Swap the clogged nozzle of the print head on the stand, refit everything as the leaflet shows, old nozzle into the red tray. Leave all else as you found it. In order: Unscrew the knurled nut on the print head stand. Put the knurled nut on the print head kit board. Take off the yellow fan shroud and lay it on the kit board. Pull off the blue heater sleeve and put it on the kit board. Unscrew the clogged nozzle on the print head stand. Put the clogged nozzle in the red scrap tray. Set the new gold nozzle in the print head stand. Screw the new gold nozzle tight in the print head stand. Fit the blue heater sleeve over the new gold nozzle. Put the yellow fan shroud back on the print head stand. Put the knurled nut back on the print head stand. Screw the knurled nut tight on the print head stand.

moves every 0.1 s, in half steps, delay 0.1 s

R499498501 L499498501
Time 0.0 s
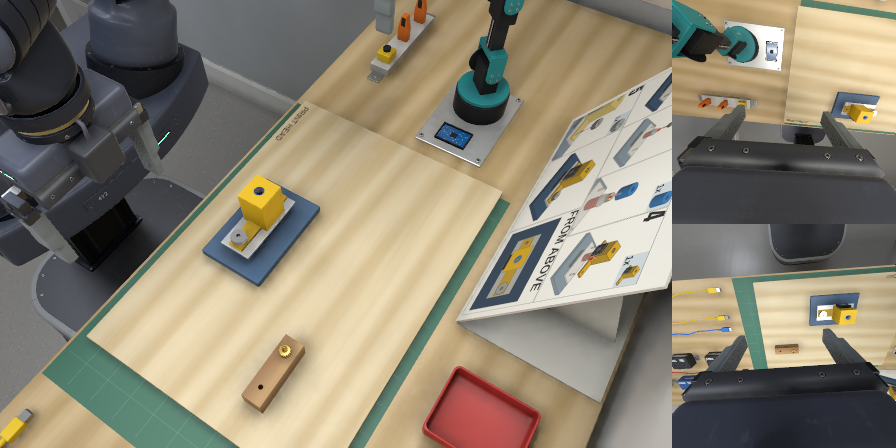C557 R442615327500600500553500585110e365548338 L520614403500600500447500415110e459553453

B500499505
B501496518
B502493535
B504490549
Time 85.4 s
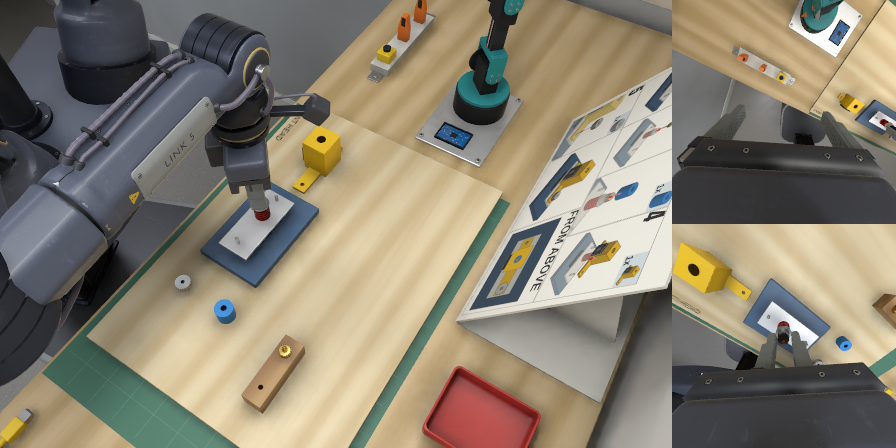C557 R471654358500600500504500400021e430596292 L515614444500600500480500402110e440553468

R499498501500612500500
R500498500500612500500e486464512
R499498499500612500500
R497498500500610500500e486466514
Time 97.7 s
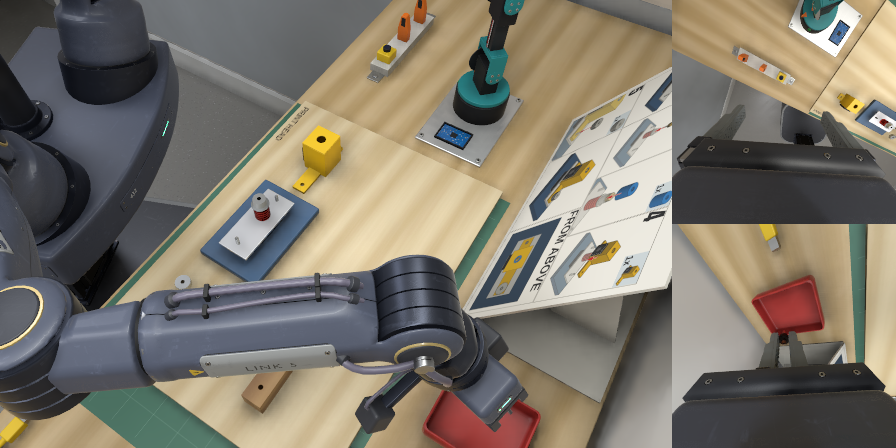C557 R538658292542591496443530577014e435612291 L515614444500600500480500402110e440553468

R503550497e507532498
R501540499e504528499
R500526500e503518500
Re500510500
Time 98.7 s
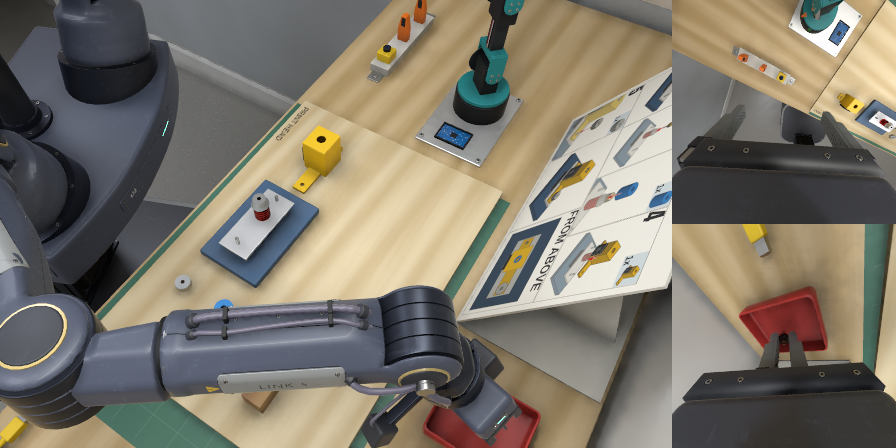C557 R539669291541591496443529577014e436618290 L515614444500600500481500402110e440553468

hold
hold
hold
R499488501
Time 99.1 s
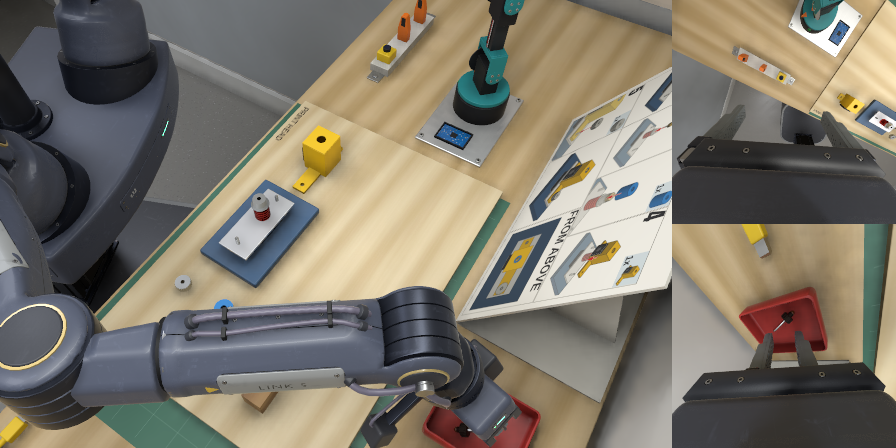C557 R539669291541591496443529577031e436618290 L515614444500600500480500402110e440553468

R499474501
R492454503496494501500
R480434506492482506500
R455434515485460510500
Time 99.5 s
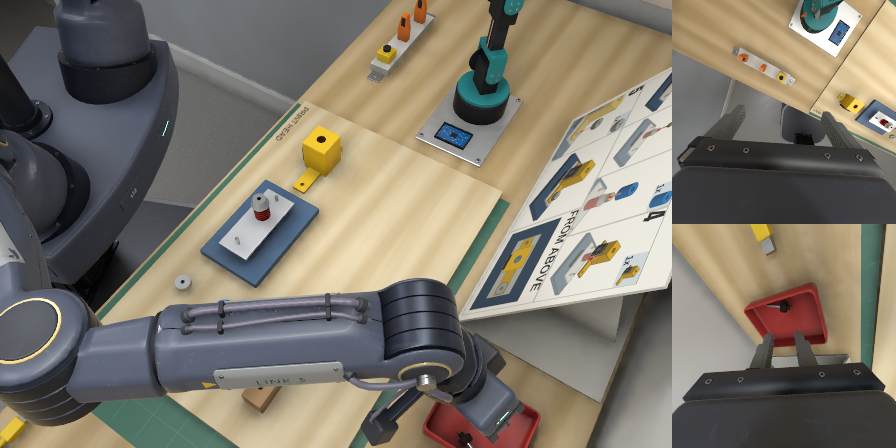C557 R538664291541591496442530575031e436615291 L515614444500600500481500402110e440553468

R421454527476434519500e461466479
R403480531472418523500e451476472
R400492531474408524500e454482475
R400498531475402526500e457484478
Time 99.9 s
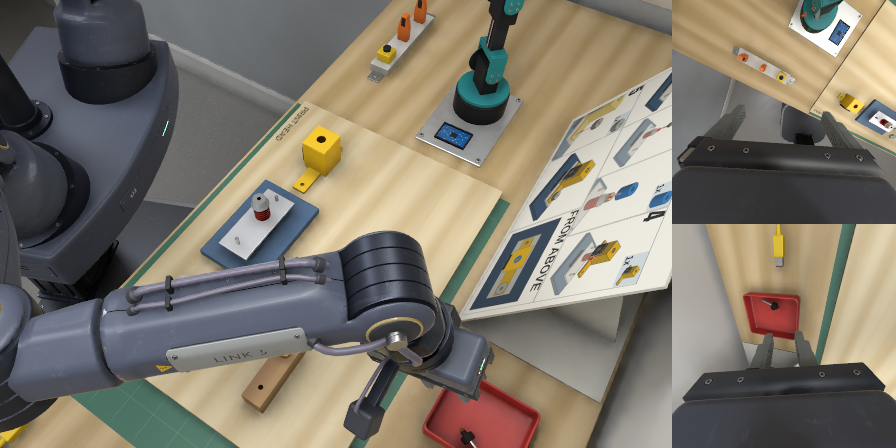C557 R524654296532595497413531539031e428607287 L515614444500600500480500402110e440553468

R403502531478402526500e462486482
R403502531482400524500e462490482
R399502533488400524500e463494484
R399504533493406524500e463498484
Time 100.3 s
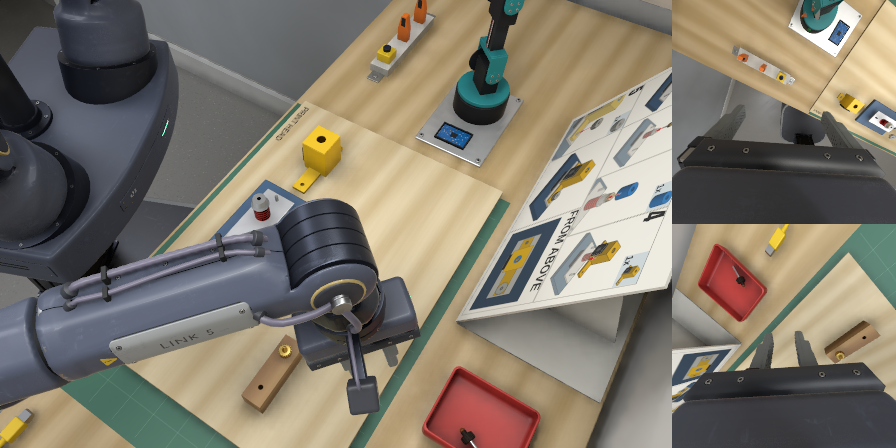C557 R507654301519598497404517476031e419604283 L515614444500600500480500402110e440553468

R400512534496414521500e463502484
R417518528497432517500e467506485
R444522518500456511500
R472518509502478507500
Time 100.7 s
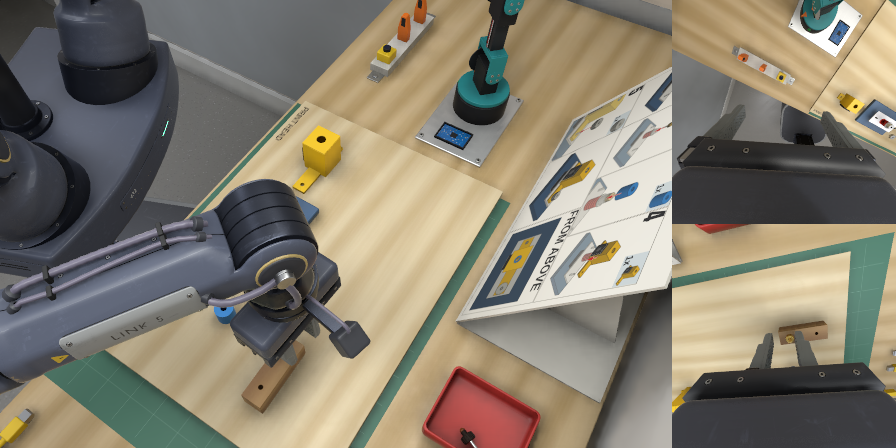C557 R484657308503600499442501419031e411603279 L515614444500600500480500402110e440553468

R487510504
hold
hold
hold
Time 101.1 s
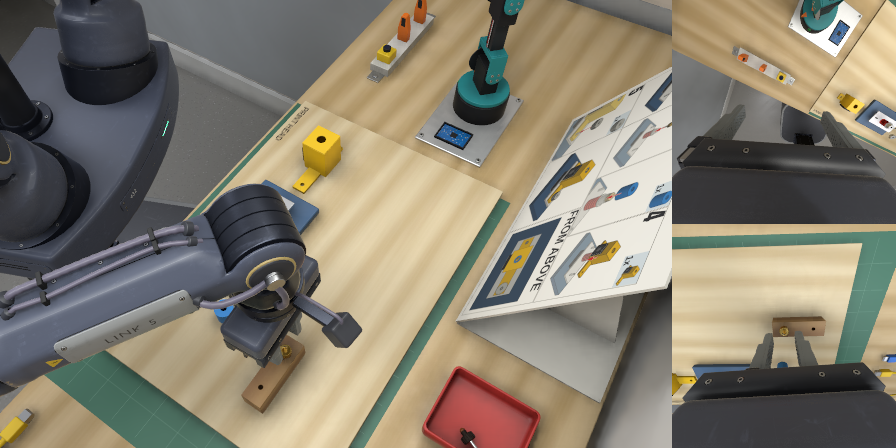C557 R481659310500600500450500413031e409604278 L515614444500600500480500402110e440554468

R499514501500500500496
R497530503
R497534500
R497528500
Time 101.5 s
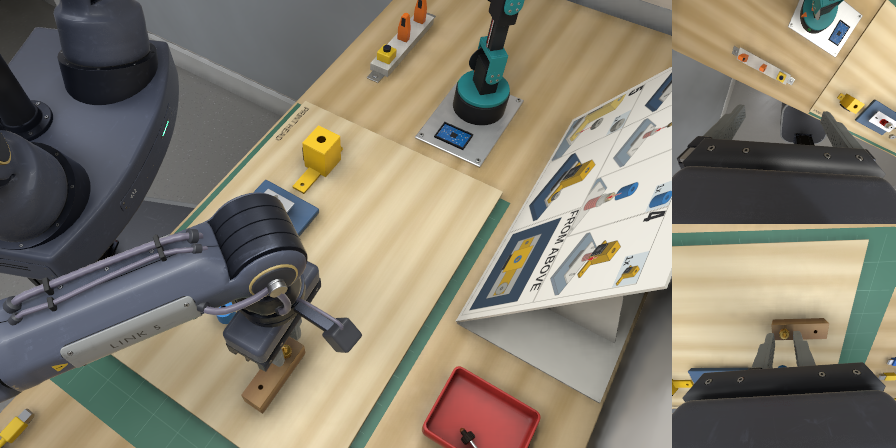C557 R481664310500600500450500413027e409606278 L515614444500600500480500402110e440554468

R499516501
hold
hold
hold
R497498500499500499474
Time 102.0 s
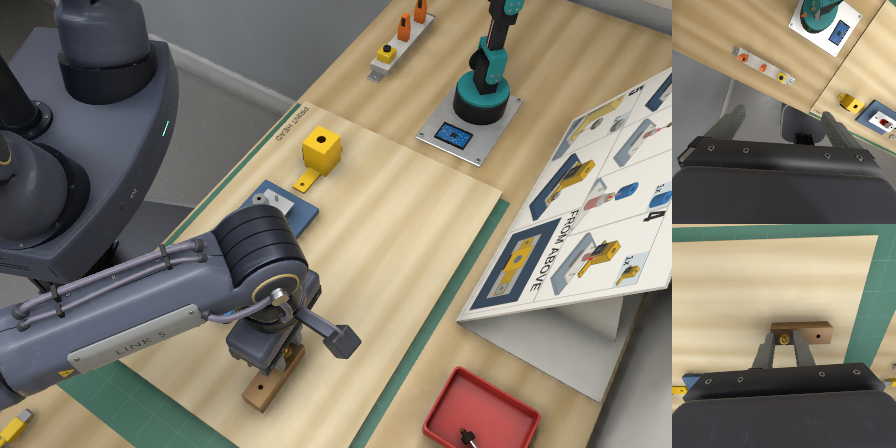C557 R481667310500600500450500413027e410607277 L515614444500600500480500402110e440553468

hold
hold
hold
hold
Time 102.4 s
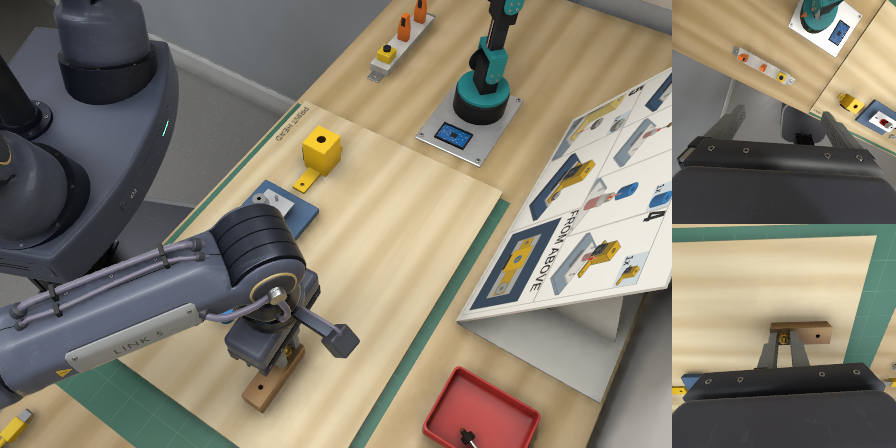C557 R481667310500600499450500413014e409607277 L515614444500600500481500402110e440554468

hold
R499488501
R499472501e500496500
R497448503500492500500
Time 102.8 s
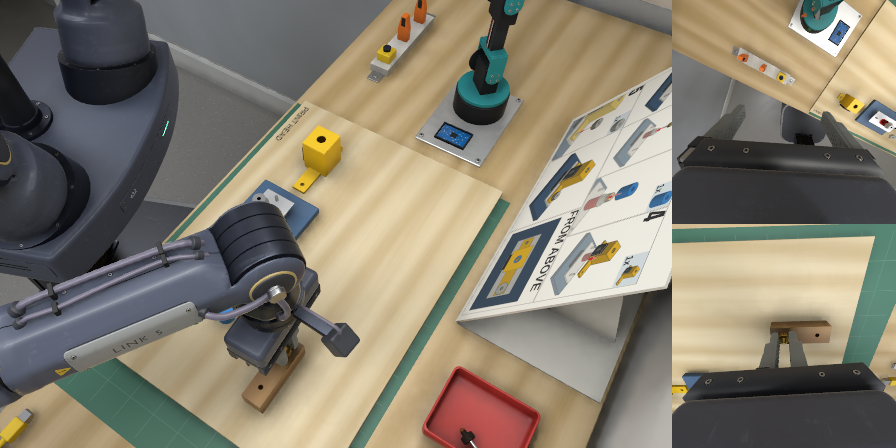C557 R481665310500600499450499413013e409607277 L515614444500600500480500402110e440554468

R496422507500478500500
R493412530500456500500e504466513
R487422562500434500500e519476515
R483448589501418501500e531488516
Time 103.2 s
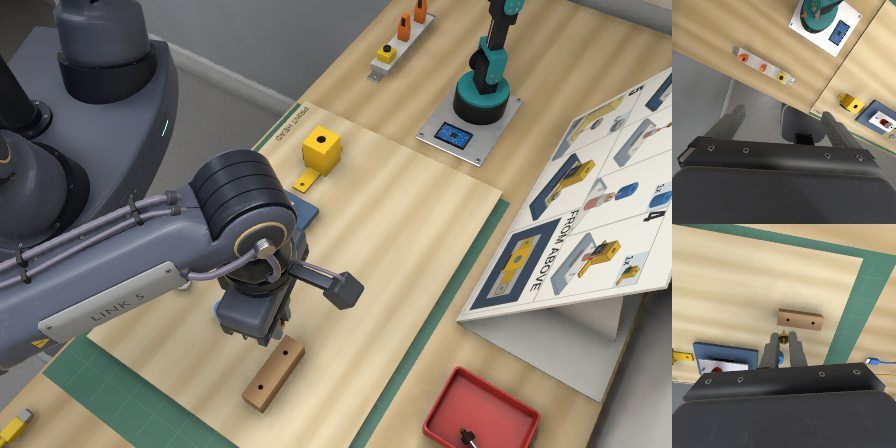C557 R480652312501600499465500406013e409601279 L515614444500600500481500402110e440553468

R480476604501408501500e543504516
R476494611500402500500e554516519
R476498611500402500500e558516523
R478498606501412501500e563514530
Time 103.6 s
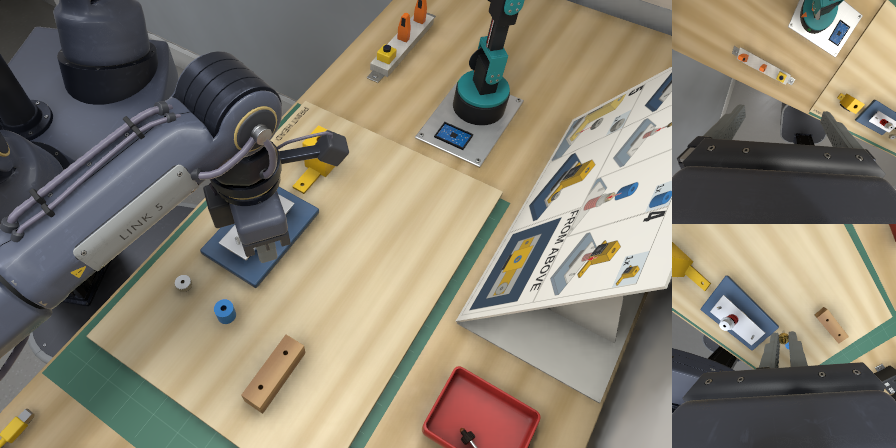C557 R476645333501600500531499405013e418601283 L515614444500600500481500402110e440553468

R478502601501426501500e567522534
R480506587500440500500e575556534
R484510562500462500500e564564529
R491510536501482501500e540548519
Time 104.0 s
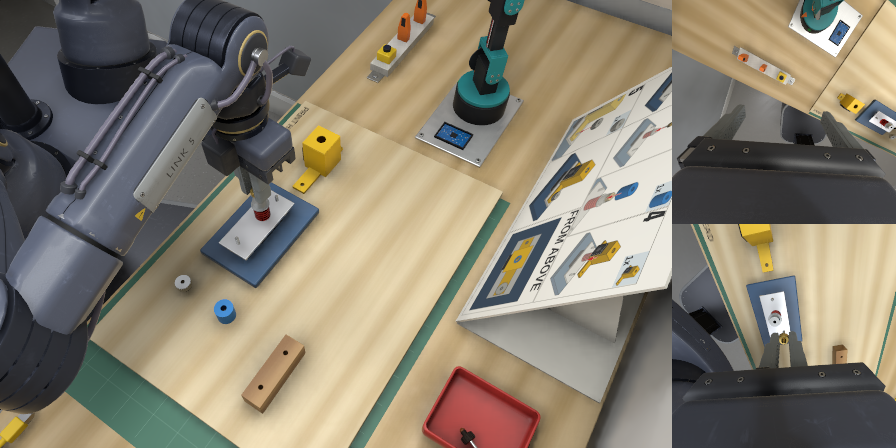C557 R471646356500600500580500440013e432607290 L515614444500600500481500402110e440553468

R496504516e517524508
R499500504500498500500e504508501
hold
hold
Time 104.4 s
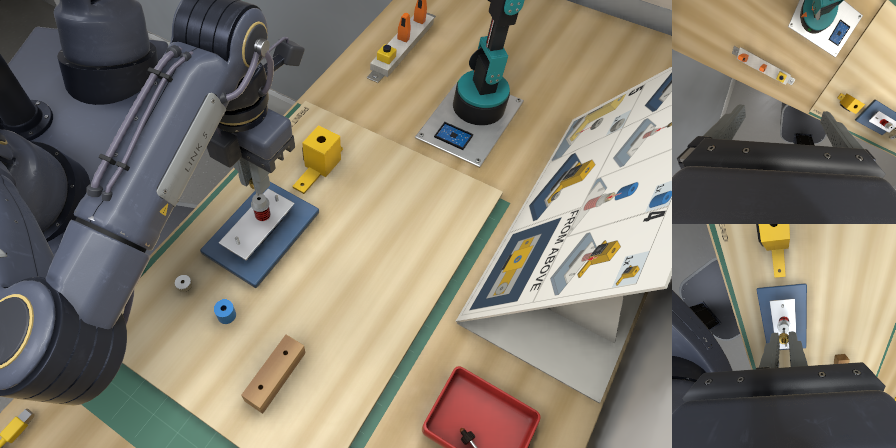C557 R471647359500600500583500444013e437613293 L515614444500600500481500402110e440553468

R499504499
R499510499
R499512501
R499510501
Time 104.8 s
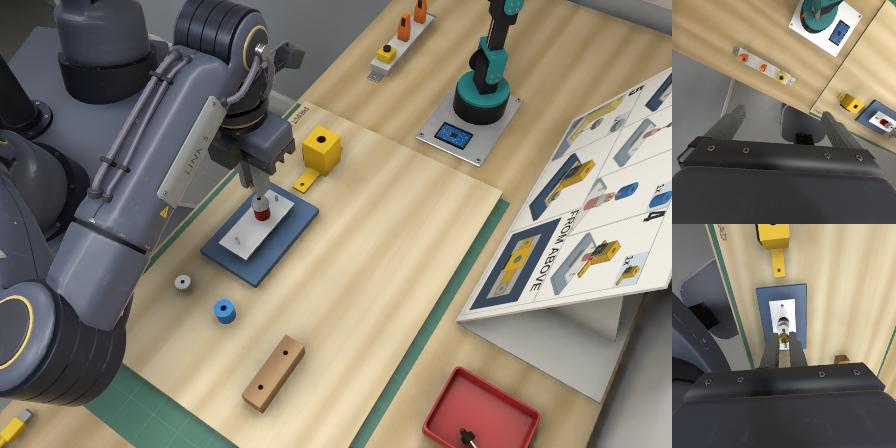C557 R471648359500600500583500444013e437613292 L515614444500600500481500402110e440553468

R497510500
R497510500
hold
hold
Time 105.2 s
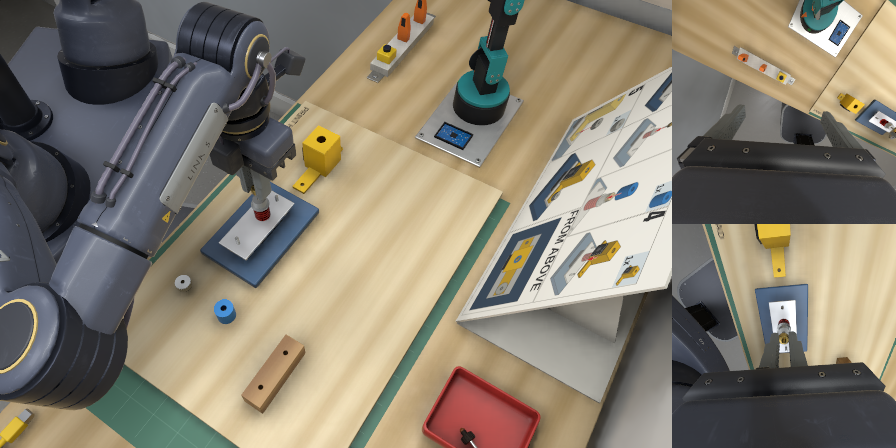C557 R471650359500600500583500444013e437615292 L515614444500600500480500402110e440553468

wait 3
R499500499
hold
hold
R497498500
hold
R497500500
R499506499
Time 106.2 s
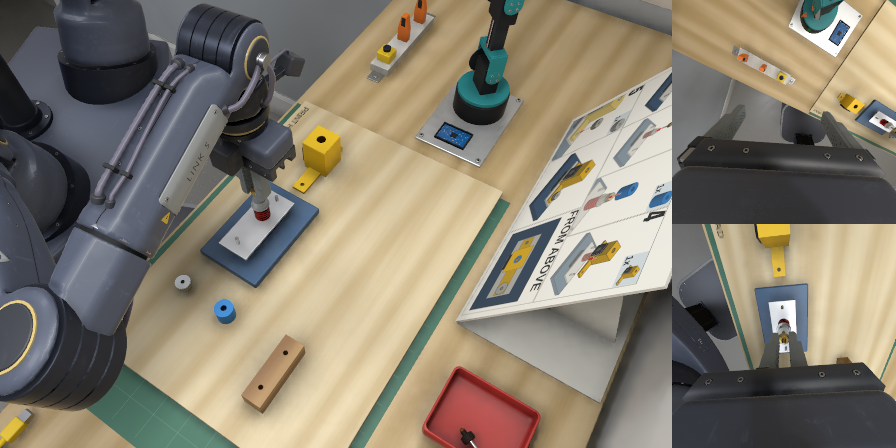C557 R471651358500600500583500444013e437615292 L515614444500600500481500402110e440553468

R499514499
R499518499
R497514500499508499500
R497508500499546499500e480448495
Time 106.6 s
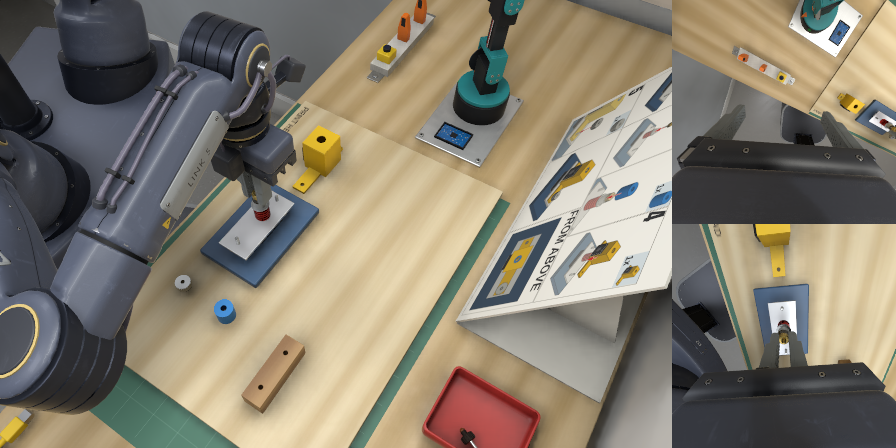C557 R471653358500600500583500444013e437616291 L515614444500600500481500402110e440553468

R497504497500588500500e467418493
R497504497500608500500
R497504497499612501500
R497504497499614501500e489464506
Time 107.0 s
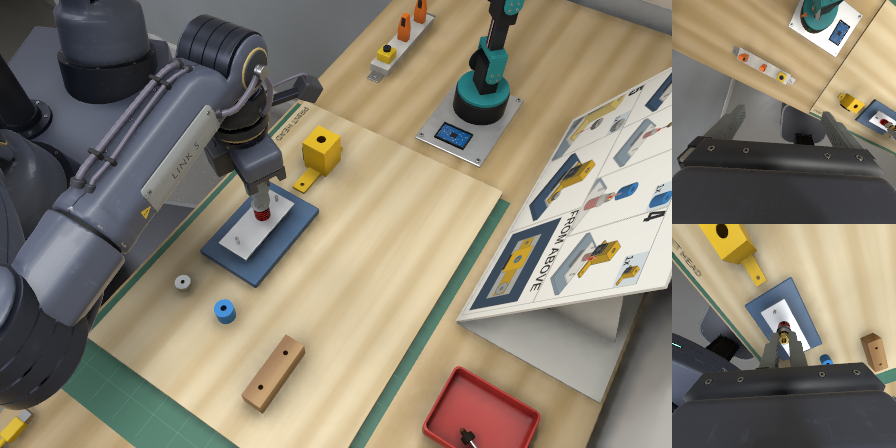C557 R471654359501600501543500410013e432604291 L515614444500600500481500402110e440553468

R497504497499614501500
R497504497500616500500e489468506
R497504497500616500500
R499504496500614500500e489468509
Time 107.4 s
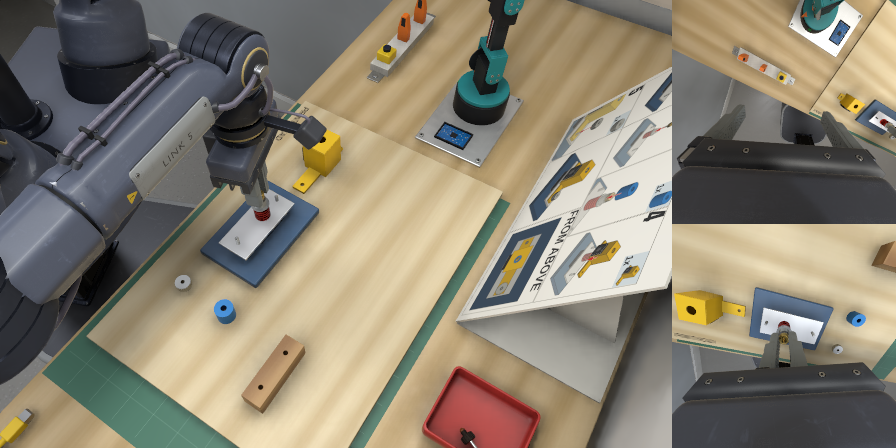C557 R471654359501600500463500407013e429596292 L515614444500600500480500402110e440553468

R499504496499616501500
R499504496499614501500e487466513
R497504497500614500500
R497504497500612500500e486466514
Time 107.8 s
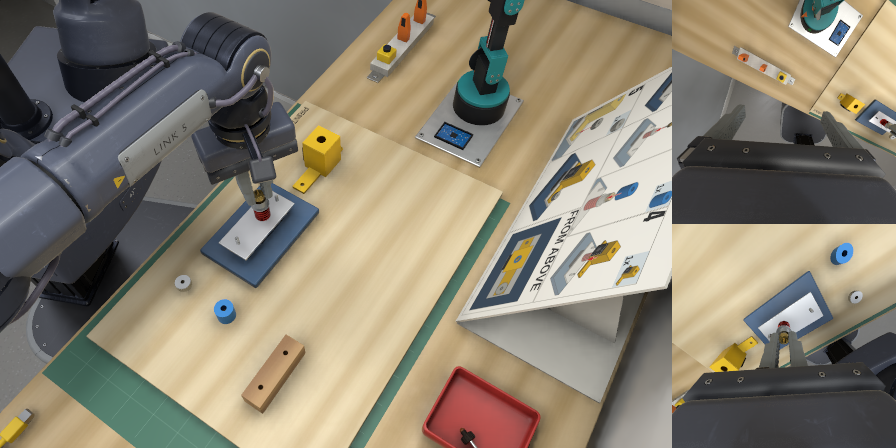C557 R471654359500600500410500456013e427588294 L515614444500600500481500402110e440553468

R497504497499612501500
R496504496499614501500e490466519
R497504497499616501500
R497504497499612501500e490468521
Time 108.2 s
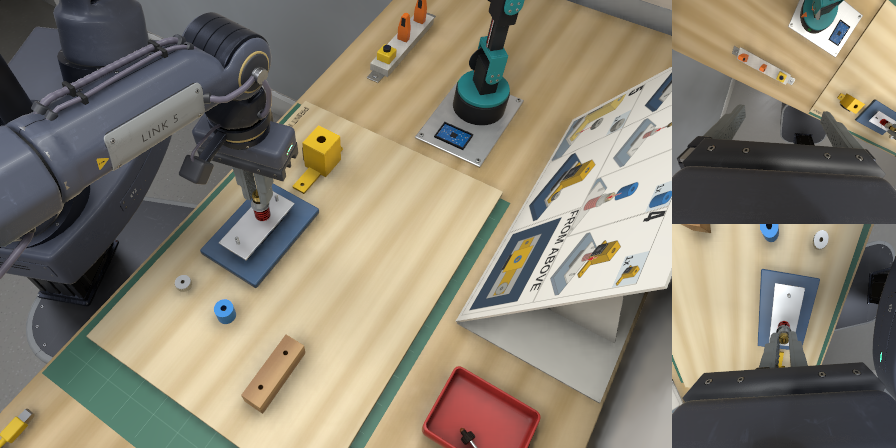C557 R471654359500600500411500546013e423580298 L515614444500600500480500402110e440553468

R497504497499612501500
R497504497499614501500e489470523
R496504496499616501500
R497504497500614500500e490472521
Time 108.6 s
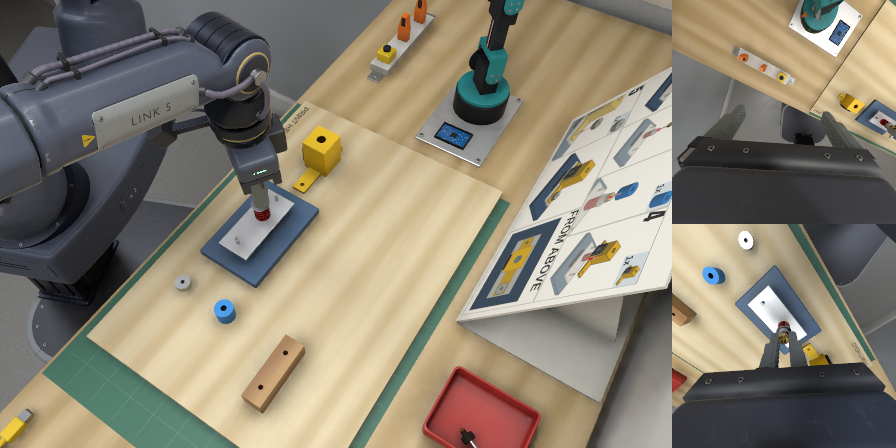C557 R471654359500600500463500593013e421573303 L515614444500600500481500402110e440553468

R497504497500616500500
R497502497500616500500
R496502499500616500500e489478523
R496502499500616500500
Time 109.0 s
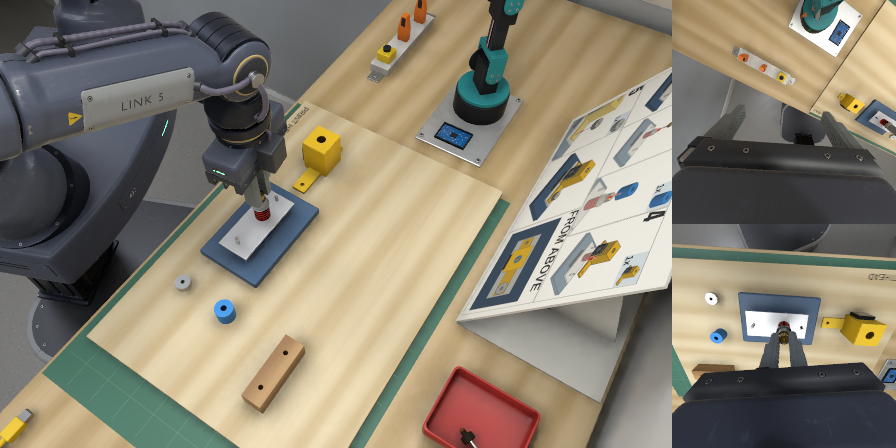C557 R471654359500600500552500585013e418566308 L515614444500600500480500402110e440553468

R496502499500614500500
R496502499500612500500e493480521
R496502499500612500500
R496502499500614500500
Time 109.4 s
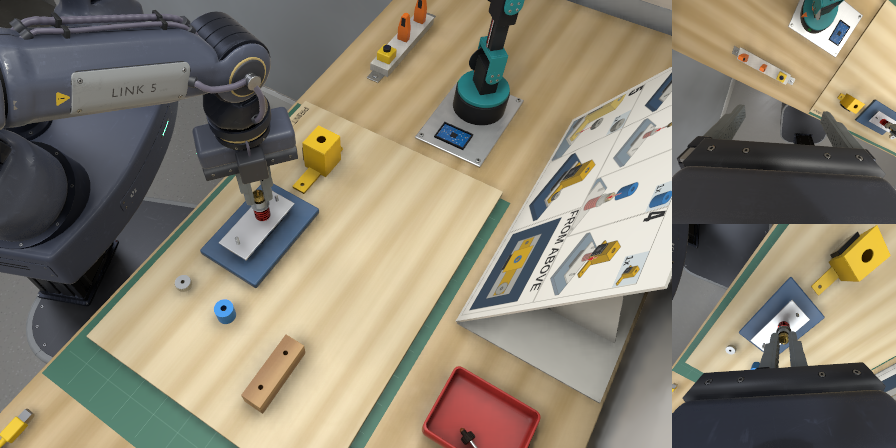C557 R471654359500600500598500518013e416562313 L515614444500600500480500402110e440553468

R497502497500608500500
R497502497500582500500e499492513
R497502497500556500500
R497502497500542500500
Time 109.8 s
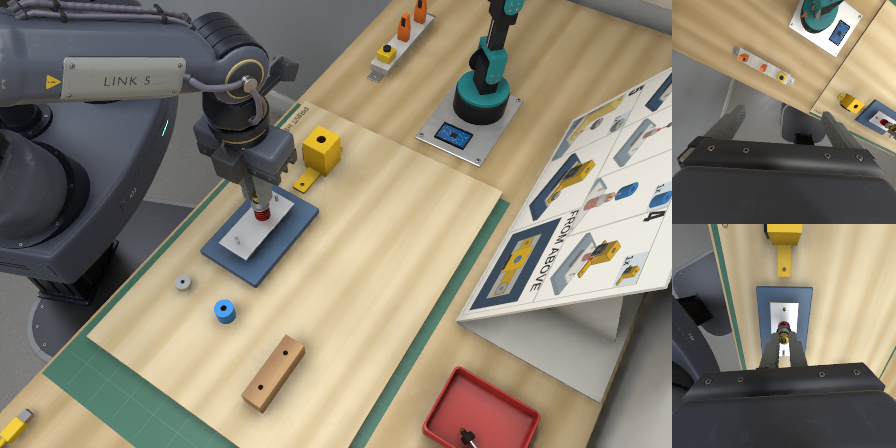C557 R471654359500600501585500448013e415558317 L515614445500600500481500402110e440553468

R497502497499540501500e499492518
R497504497499538501500e495480537
R497504497499536501500e490470557
R499502499500522500500
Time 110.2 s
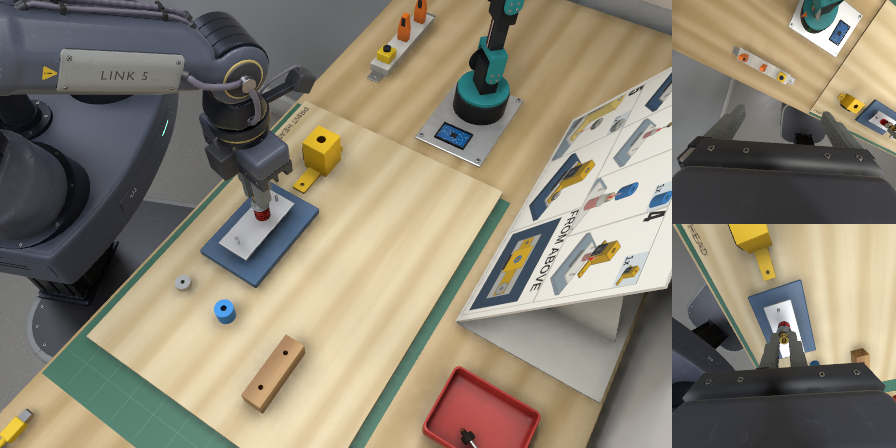C557 R471654359500600500569500428013e414556322 L515614444500600500481500402110e440553468

hold
R497502497500502500500
hold
R497502497500502500515
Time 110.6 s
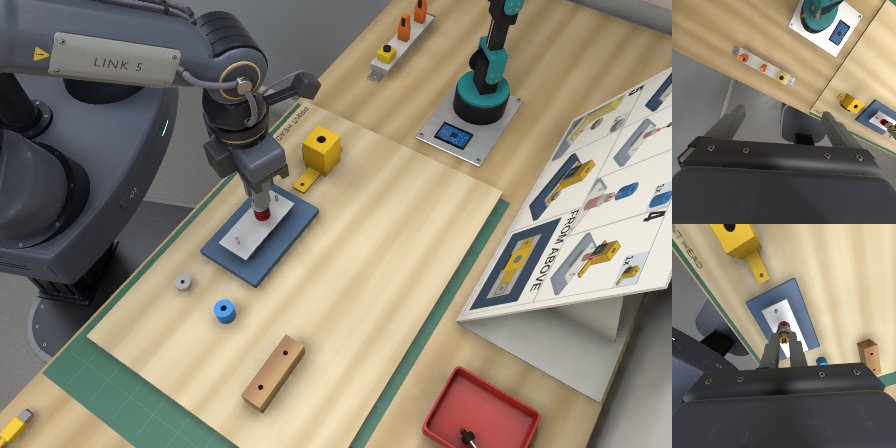C557 R471654359500600500559500419013e412553326 L515614444500600500480500402110e440553468

R497502497500500500508
hold
hold
R499500501500494500500
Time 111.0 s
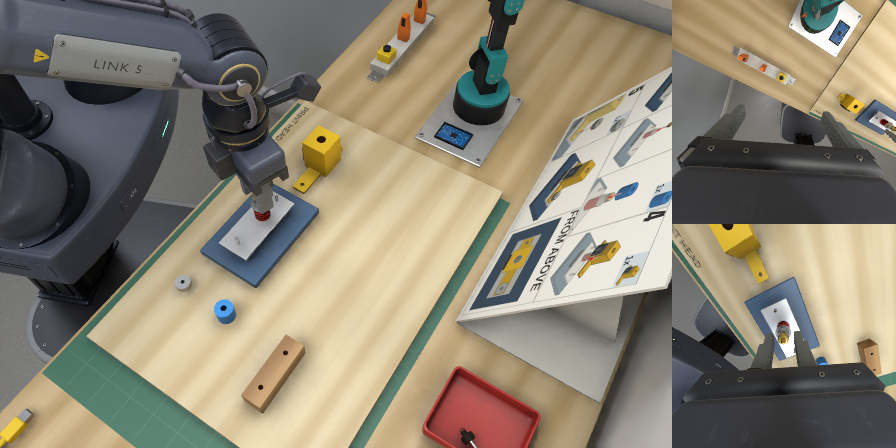C557 R471654358500600500559500419023e412553326 L515614444500600500480500402110e440553468

R499498501500454500500
R500498500500412500500
R499498499500392500500
R497498500500388500500
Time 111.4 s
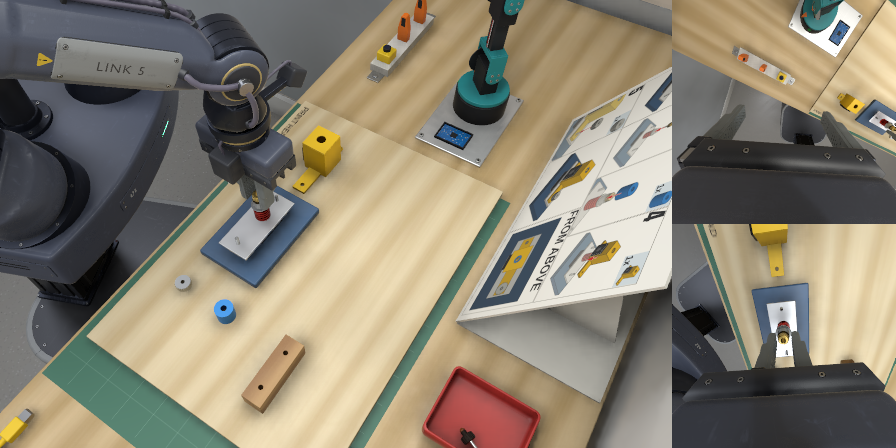C557 R471654358500600500581500442021e413554325 L515614444500600500480500402110e440553468

R497498500500388500500
R499500501500388500500
R499500501500388500500
R497498500500388500500
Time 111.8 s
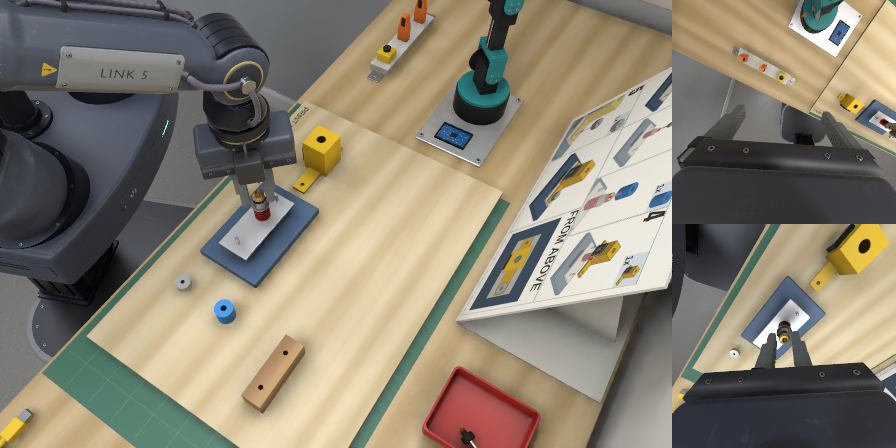C557 R471654358500600500598500520021e414556322 L515614444500600500480500402110e440553468

R499498499500386500500e507516473
R499500499500386500500
R499500499500386500500
R497498500500390500500
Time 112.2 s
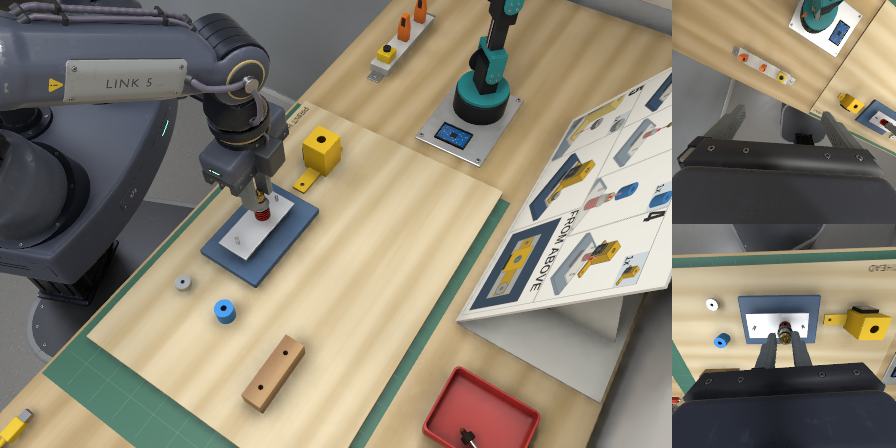C557 R471654358500600500542500591021e415559317 L515614444500600500480500402110e440553468

R499498501500388500500e511520474
R499498501500388500500
R499500499500386500500
R497498500500388500500e511524474
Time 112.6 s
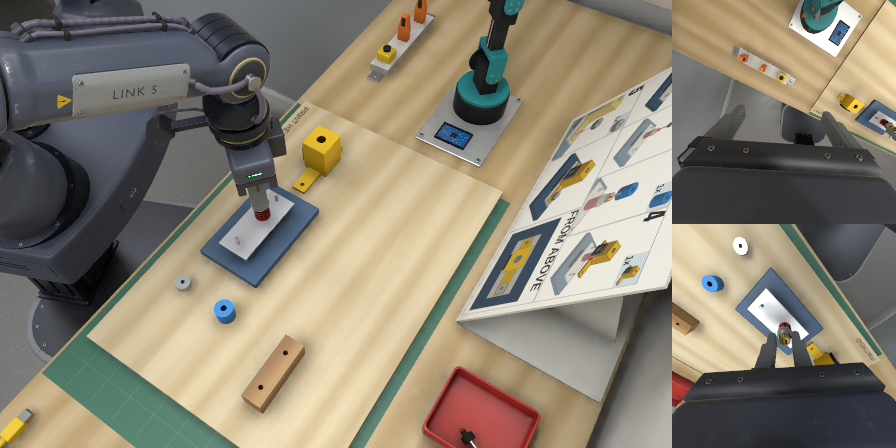C557 R471654358500600500460500592021e417563312 L515614444500600500480500402110e440553468

R499498501500390500500
R500498500500388500500
R499500499500390500500e512530476
R497500500500386500500
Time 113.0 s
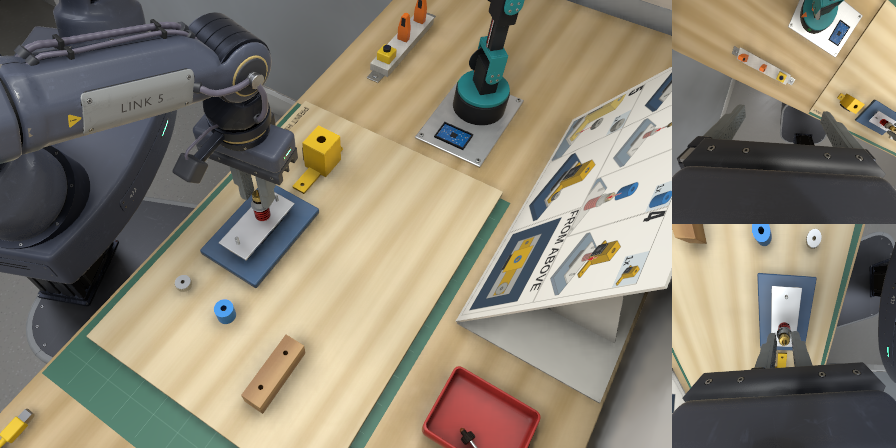C557 R471654358500600500406500534021e419567307 L515614444500600500480500402110e440553468

R499500501500386500500
R499498501499390499500e515532476
R499498499500388500500
R499498499500386500500
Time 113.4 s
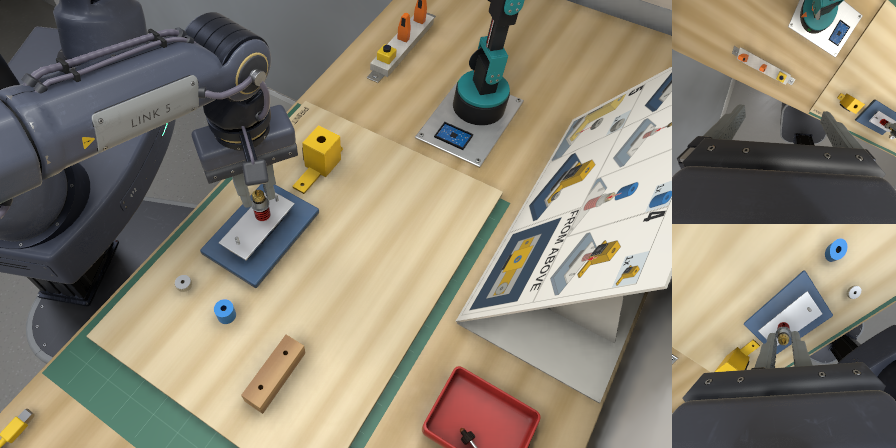C557 R471654358500600499407500463021e421574302 L515614444500600500480500402110e440553468

R499500501500390500500e515538479
R499500501500388500500
R499498501500388500500
R497498500501390499500e514538483
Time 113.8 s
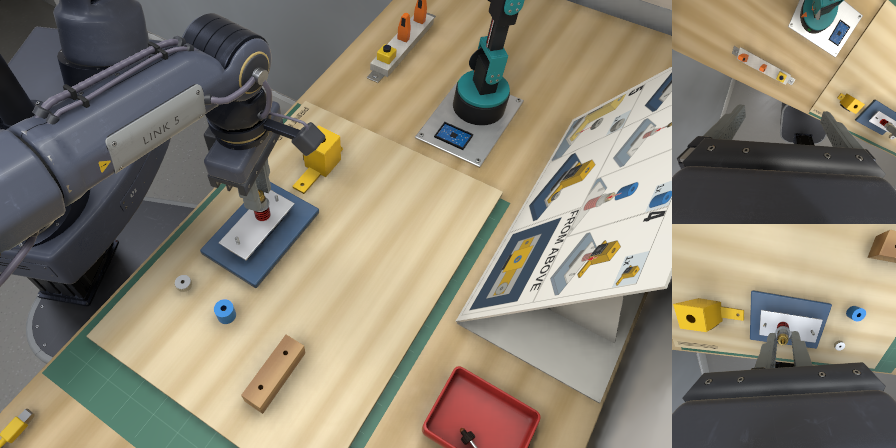C557 R471654358500600500474500403021e424582297 L515614444500600500481500402110e440553468

R497498500500386500500
R497498500500392500500
R499498501500422500500e511530491
R499500501500456500500
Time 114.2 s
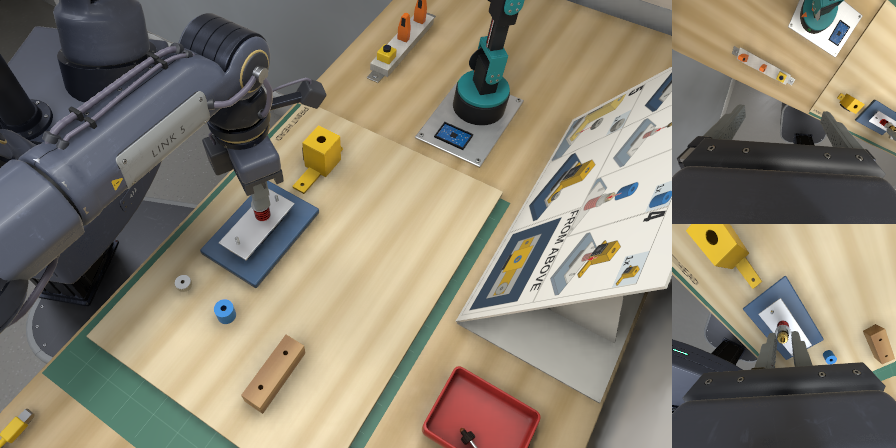C557 R471654358500600500550500414021e427589294 L515614444500600500481500402110e440553468

R499500501500472500500
R497498500500476500500
R497498500500474500500
R497500500500474500500e508520494
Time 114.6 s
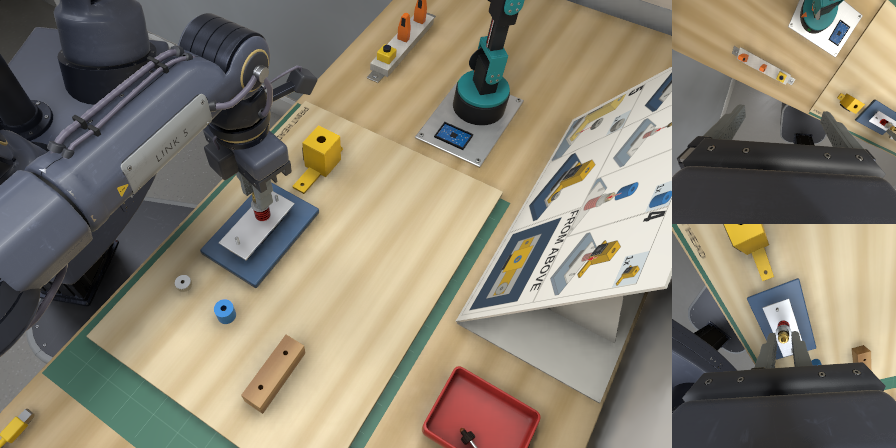C557 R471654358500600500568500427021e428592293 L515614444500600500480500402110e440553468

R499500501500474500500e521550490
R497500503500472500500e545614488
R500498500500480500500e552642495
hold
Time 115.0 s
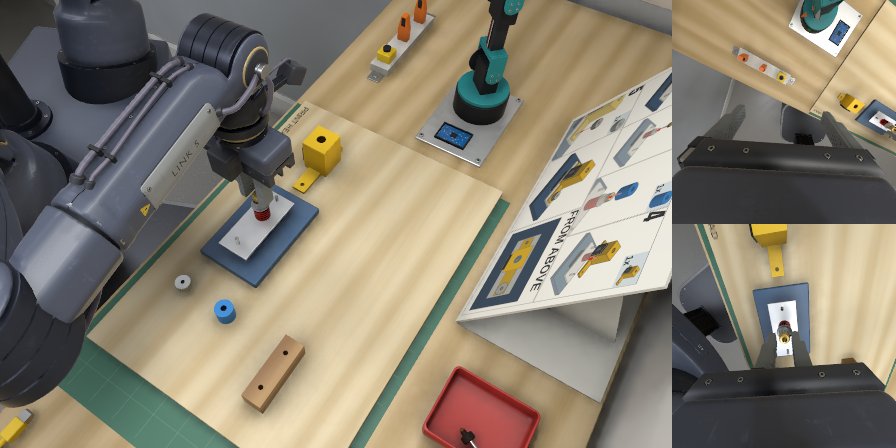C557 R470654359500600500580500440021e432604291 L515614444500600500480500402110e440553468

R499500499499498499500e510532501
hold
hold
R499498501500500500479
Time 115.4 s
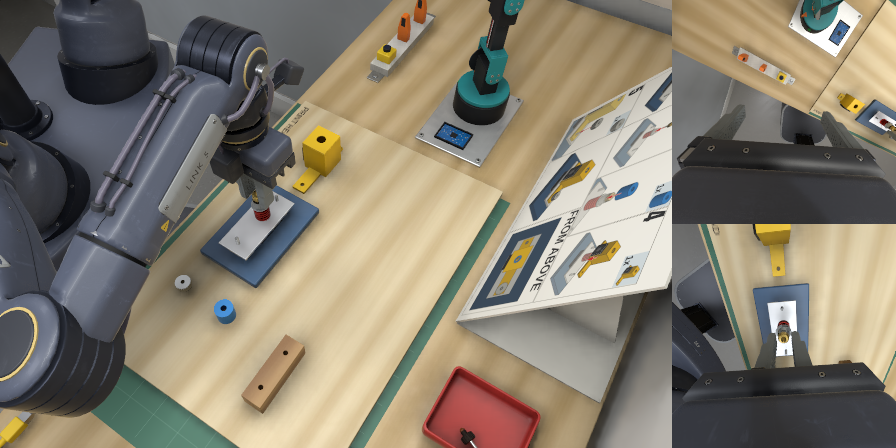C557 R471654358501600500583500444021e436616291 L515614444500600500481500402110e440553468

R499498504
hold
hold
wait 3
R497500503500508500500e497488500
